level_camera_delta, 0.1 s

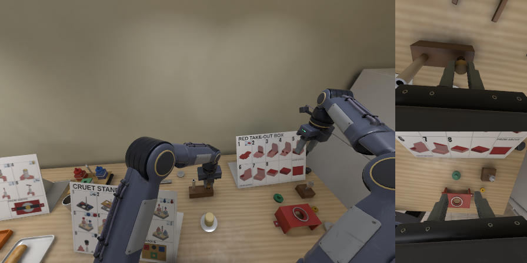R 449 418 435, 0 100 -1, 97 1 24, 48. L 56 661 427, 1 100 0, 99 -1 12, 22. Base. Camera 744, 0 60 80, 100 0 0

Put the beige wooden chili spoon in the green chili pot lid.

R500500500500500500500 L500470499500500500478 B500500500
